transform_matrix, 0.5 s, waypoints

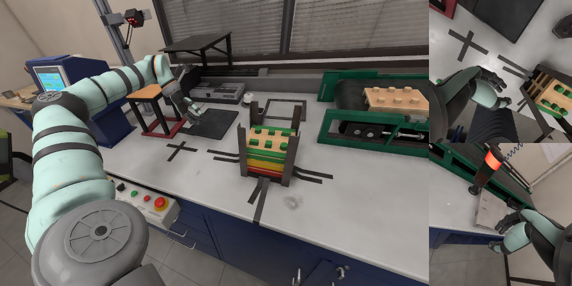R 490 -477 284, 0 0 -100, 97 -26 0, 27, tips 12 20 104, 20 59 106, 6 59 106. L 464 478 205, 13 -90 -41, 6 -40 91, 20, tips 12 -23 105, 20 -56 106, 5 -56 105. Base. Head 44 31. Camera 170 63 500, 48 60 -64, 68 -71 -15
right matrix: 0.257 0.967 0.004 0.490 0.967 -0.257 -0.001 -0.477 0.000 0.004 -1.000 0.284; gripper: 0.027; thumb: 0.012 0.020 0.104; index: 0.020 0.059 0.106; middle: 0.006 0.059 0.106
left matrix: 0.989 0.059 0.134 0.464 0.147 -0.402 -0.904 0.478 0.000 0.914 -0.406 0.205; gripper: 0.020; thumb: 0.012 -0.023 0.105; index: 0.020 -0.056 0.106; middle: 0.005 -0.056 0.105
base: 0.000 0.000 0.000
head: 0.774 0.548

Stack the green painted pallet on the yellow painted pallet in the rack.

done
